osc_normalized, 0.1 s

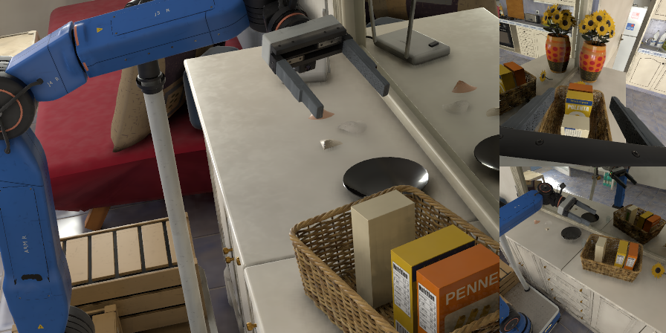R 555 512 1185, 90 26 -34, 28 -96 -1, 105. Camera 1676 228 1718, -87 9 -48, 17 98 -12

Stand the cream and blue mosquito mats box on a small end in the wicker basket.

done
